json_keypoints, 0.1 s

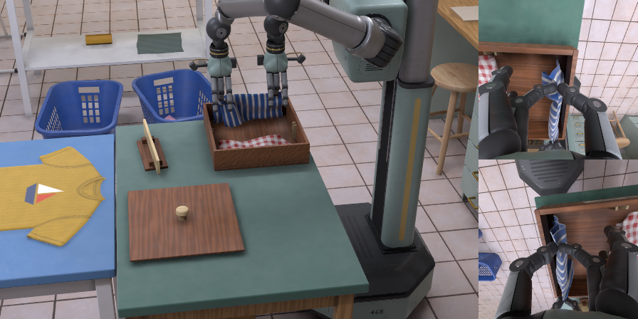R 352 55 110, 0 -2 -100, 1 100 -2, 0, tips 0 -8 143, 23 78 145, 0 7 142, -23 78 145. L 529 53 106, -1 -2 -100, -1 -100 2, 0, tips 0 7 142, 23 -78 145, 0 -9 142, -23 -78 145. Base. Camera 738 2256 1191, -10 -85 -51, -99 13 -1
{"right": {"points": [351.6, 56.9, 230.4, 351.8, 44.6, 110.6, 352.0, 64.6, 110.2], "thumb": [0.0, -8.4, 142.6], "index": [23.0, 77.8, 144.8], "middle": [0.0, 7.2, 141.5], "ring": [-23.0, 77.7, 145.3]}, "left": {"points": [529.5, 55.0, 225.7, 528.6, 42.9, 105.9, 528.8, 62.9, 105.5], "thumb": [0.0, 7.3, 142.0], "index": [23.0, -77.6, 145.1], "middle": [0.0, -9.3, 141.7], "ring": [-23.0, -77.8, 144.8]}, "base": [0.0, 0.0, 0.000]}

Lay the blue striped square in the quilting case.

{"right": {"points": [350.1, 80.5, 207.8, 350.6, 68.5, 87.9, 350.8, 88.5, 87.6], "thumb": [0.0, 17.2, 127.1], "index": [23.0, 77.7, 144.9], "middle": [0.0, -25.0, 120.1], "ring": [-23.0, 77.6, 145.4]}, "left": {"points": [527.9, 78.2, 203.9, 527.3, 65.8, 84.2, 527.6, 85.7, 83.8], "thumb": [0.0, -17.7, 126.2], "index": [23.0, -78.2, 145.3], "middle": [0.0, 23.9, 119.8], "ring": [-23.0, -77.6, 144.9]}, "base": [-0.1, 0.1, 0.000]}
